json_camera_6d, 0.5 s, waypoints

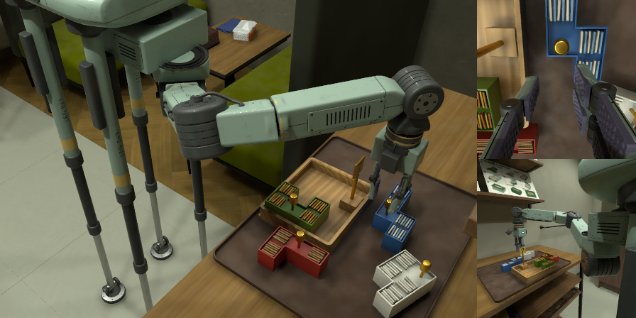R 296 74 945, -1 76 65, 79 40 -46, 36. Base. Camera 1653, 0 -76 -65
{"arm": {"position": [0.296, 0.074, 0.945], "rotation": [0.607, -0.514, 0.607, 0.795, 0.399, -0.457], "gripper": 0.036}, "base": [0.000, 0.000, 0.000]}

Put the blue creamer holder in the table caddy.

{"arm": {"position": [0.319, 0.067, 0.971], "rotation": [0.606, -0.515, 0.607, 0.795, 0.394, -0.460], "gripper": 0.036}, "base": [0.000, 0.000, 0.000]}
